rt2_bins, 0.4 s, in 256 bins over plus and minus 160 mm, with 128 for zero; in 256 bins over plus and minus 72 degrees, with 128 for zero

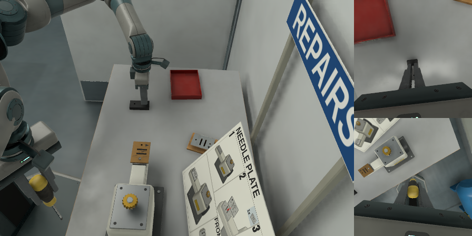R 397 -138 292, 0 0 -100, -42 -91 0, 29. L 410 421 39, 0 0 -100, 29 -96 0, 8. Base. Camera 724 -343 870, -15 64 -75, 96 27 4

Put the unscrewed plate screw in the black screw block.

0 128 128 128 128 128 128 255 128 128 126 128 128 128 245 128 128 128
